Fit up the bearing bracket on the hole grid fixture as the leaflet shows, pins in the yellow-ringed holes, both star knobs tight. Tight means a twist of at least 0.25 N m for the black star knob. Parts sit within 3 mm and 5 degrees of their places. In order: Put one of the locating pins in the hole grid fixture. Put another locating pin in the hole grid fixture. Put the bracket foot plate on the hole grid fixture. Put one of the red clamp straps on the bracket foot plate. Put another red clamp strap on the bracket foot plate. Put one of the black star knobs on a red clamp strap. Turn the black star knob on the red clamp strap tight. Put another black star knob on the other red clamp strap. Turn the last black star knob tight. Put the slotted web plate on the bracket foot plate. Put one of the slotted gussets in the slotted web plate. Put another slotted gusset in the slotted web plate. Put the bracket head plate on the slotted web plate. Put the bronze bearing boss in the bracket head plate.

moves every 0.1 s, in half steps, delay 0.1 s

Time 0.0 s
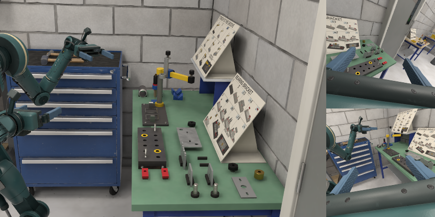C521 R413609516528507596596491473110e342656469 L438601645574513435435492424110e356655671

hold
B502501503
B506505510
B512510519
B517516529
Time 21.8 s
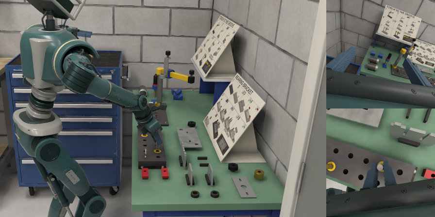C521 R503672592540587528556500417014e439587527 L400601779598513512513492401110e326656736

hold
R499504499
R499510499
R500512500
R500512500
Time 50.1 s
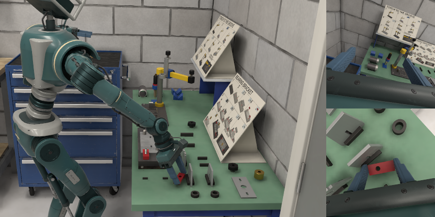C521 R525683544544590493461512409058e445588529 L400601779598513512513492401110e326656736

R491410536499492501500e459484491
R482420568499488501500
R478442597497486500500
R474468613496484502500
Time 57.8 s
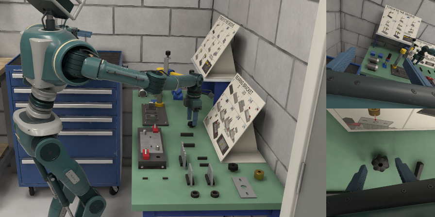C521 R542682670500600500528500404060e496615613 L400601779598513512513492401110e326656736

R500516500
hold
hold
hold
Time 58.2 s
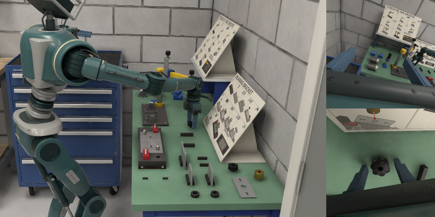C521 R543686670500600500528500404060e495617613 L400601779598513512513492401110e326656736

R500500500500502500460
R500500500500502500460
R500500500500500500460
R500500500500500500460
R500500500500500500460
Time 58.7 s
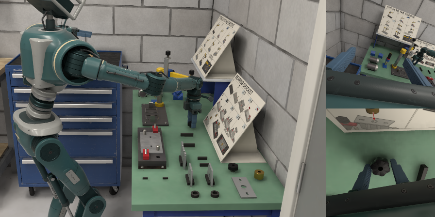C521 R543686670500600500527500404040e495617613 L400601779598513512513492401110e326656736

hold
R500486500500498500500
R500464500500496500500
R497444497500476500500
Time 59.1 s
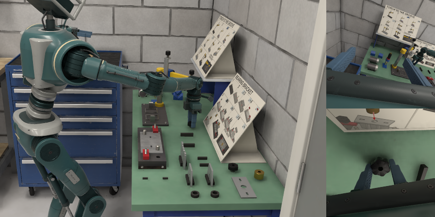C521 R542685670500600500528500404039e495617613 L400601779598513512513492401110e326656736

R488434492500444503500
R478436485500420503500
R467448480501412501500
R461464474501412501500
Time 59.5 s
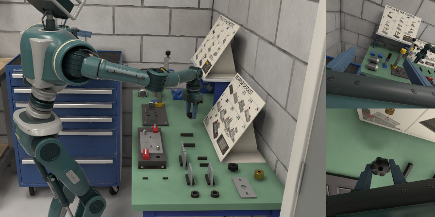C521 R540672668500600500560500420039e497611607 L400601779598513512513492401110e326656736

R460474473501412501500
R457480473501412501500
R457486473500412500500
R457492473500412500500
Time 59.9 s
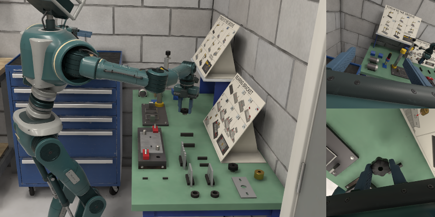C521 R533666663500600500594500466039e498608596 L400601779598513512513492401110e326656736

R457496473500410503500
R457498473500410503500
R457498473501412501500
R457498473501412501500
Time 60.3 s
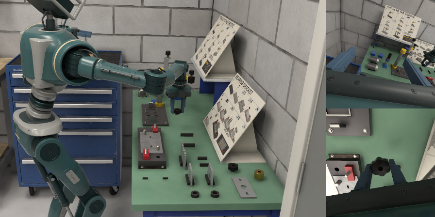C521 R522665657500600500592500538039e496607586 L400601779598513512513492401110e326656736

R457498473500412500500
R455500472500412500500
R454502470499412501500
R451502468500412503500
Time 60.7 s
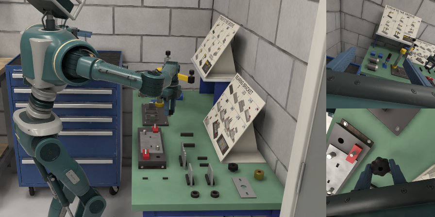C521 R514664652500600500557500582039e494606578 L400601779598513512513492401110e326656736

R448504468501412501500
R450510469501418501500e486488465
R455516472500430500500e488490472
R470514480500452500500e489500479
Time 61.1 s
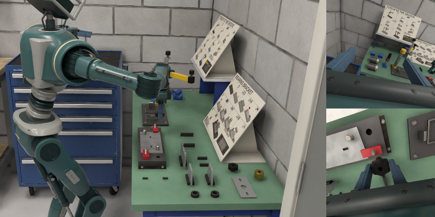C521 R502666644500600500488499599039e491605570 L400601779598513512513492401110e326656736

R487508490500478500500
R497502497499494501500
hold
hold
